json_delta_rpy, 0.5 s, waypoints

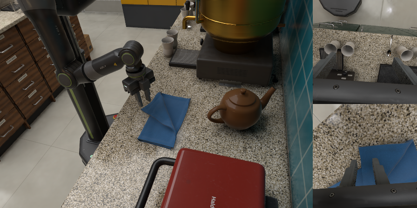R 427 -259 56, 7 0 -100, 50 87 3, 29. L 310 323 344, 0 0 -100, 0 100 0, 110. Camera 739 -851 654, -30 67 -68, 94 32 -10

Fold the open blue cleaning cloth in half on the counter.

{"right": {"position": {"x": -4.5, "y": -2.1, "z": -39.6}, "rotation": {"roll": 0.0, "pitch": 4.3, "yaw": 1.3}, "grip": 0.17}, "left": {"position": {"x": -0.2, "y": -0.1, "z": 0.1}, "rotation": {"roll": 0.0, "pitch": -0.1, "yaw": 0.0}}}
